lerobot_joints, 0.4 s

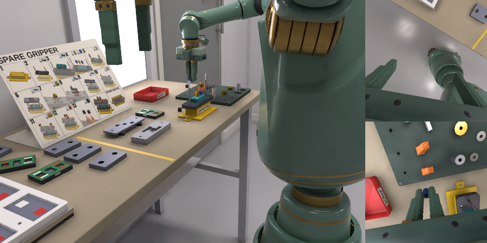R joints 107 78 -109 102 -119 93 -79, 440 -455 86, 0 -1 -100, -97 26 -1, 12. L joints 16 131 11 125 162 -96 62, 338 334 323, 0 0 -100, 0 -100 0, 110. Torso joints 286. Base. Camera 118 826 400, 26 -90 -35, -96 -26 -4
{"right_j1.pos": 106.9, "right_j2.pos": 78.4, "right_j3.pos": -109.1, "right_j4.pos": 102.5, "right_j5.pos": -119.4, "right_j6.pos": 93.1, "right_j7.pos": -78.8, "right_grip.pos": 11, "left_j1.pos": 15.6, "left_j2.pos": 131.0, "left_j3.pos": 10.9, "left_j4.pos": 125.5, "left_j5.pos": 162.0, "left_j6.pos": -95.5, "left_j7.pos": 62.2, "left_grip.pos": 100, "t1.pos": 285.6, "forward.pos": 0.0, "left.pos": 0.0, "turn_left.pos": 0.0}

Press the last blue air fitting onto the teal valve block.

{"right_j1.pos": 112.3, "right_j2.pos": 75.5, "right_j3.pos": -110.1, "right_j4.pos": 119.5, "right_j5.pos": -120.9, "right_j6.pos": 98.1, "right_j7.pos": -61.3, "right_grip.pos": 6, "left_j1.pos": 15.7, "left_j2.pos": 131.0, "left_j3.pos": 10.9, "left_j4.pos": 125.4, "left_j5.pos": 162.2, "left_j6.pos": -95.6, "left_j7.pos": 62.1, "left_grip.pos": 100, "t1.pos": 284.9, "forward.pos": 0.0, "left.pos": 0.1, "turn_left.pos": 0.0}
